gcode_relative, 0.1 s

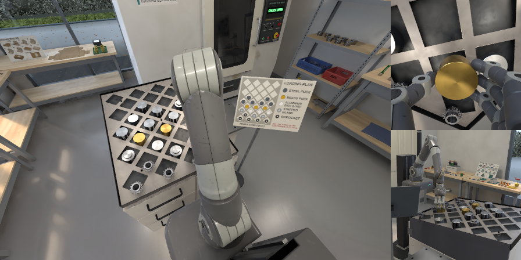R 558 -187 118, 12 0 -99, 49 -87 6, 68, tips 0 -45 176, 30 35 178, 0 46 178, -30 35 177. Base. Head -27 48. Camera 10 120 798, 60 -31 -74, -45 -89 0

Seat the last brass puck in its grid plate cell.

G91 G1 X19.7 Y0.8 Z4.8 A0.0 B0.0 C0.0 S53.6
